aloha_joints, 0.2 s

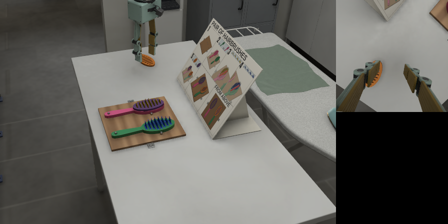R joints -24 60 55 0 66 82, 972 411 972, -1 0 -100, -85 -53 1, 75. Torso joints 153. Base. Camera 577 -1039 1779, 26 76 -60, 95 -32 1
[-0.412, 1.049, 0.953, 0.000, 1.151, 1.424, 0.42, 0.153, 0.000, 0.000, 0.000]

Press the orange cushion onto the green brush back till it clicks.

[-0.445, 1.106, 0.827, 0.004, 1.207, 1.613, 0.42, 0.153, 0.000, 0.000, 0.000]
